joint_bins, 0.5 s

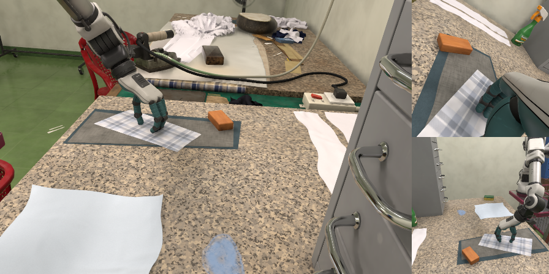R joints -62 49 3 91 -54 52 124, 656 430 21, 0 0 -100, 93 -36 0, 40, tips 15 20 124, 21 74 125, 4 74 125, -12 75 122. Camera 836 -344 434, -3 87 -50, 100 7 6

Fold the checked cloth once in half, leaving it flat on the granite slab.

128 129 128 127 129 128 128 107 128 128 128 128 128 128 128 128 128 128 128 128
